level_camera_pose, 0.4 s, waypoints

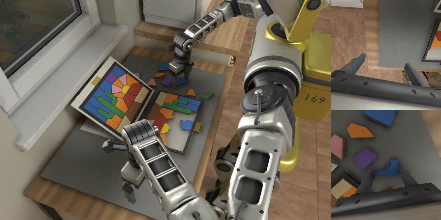R 72 810 893, 0 100 0, 72 0 70, 68. L -55 669 333, -1 100 0, 50 0 87, 110. Base. Camera 839, 0 75 66, 100 0 0
R518702473500600500572500570068 L486667333499600500550500587110 B500500500

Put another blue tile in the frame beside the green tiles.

R518700473500600500572500570065
